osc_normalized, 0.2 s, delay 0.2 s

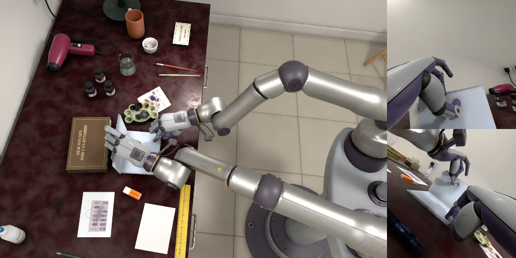R 771 -27 16, 54 28 -79, 71 36 61, 0, tips 23 49 88, 22 51 137, 5 36 98, -11 31 89. L 889 49 139, 80 -41 -44, -55 -19 -82, 34, tips 17 -13 126, 26 -89 127, 6 -36 99, -11 -31 88. Camera 587 462 1121, 5 -45 -89, -97 -23 7

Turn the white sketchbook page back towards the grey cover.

[-0.048, -0.004, 0.000, 0.000, 0.000, 0.000, 1.00, 0.000, 0.000, 0.000, 0.000, 0.000, 0.000, 0.000, 0.000, 0.000, 0.000, 0.000, 0.000, 0.000, 0.000, 0.000, 0.000, 0.000, 0.000, 0.36, 0.000, 0.000, 0.000, 0.000, 0.000, 0.000, 0.000, 0.000, 0.000, 0.000, 0.000, 0.000]
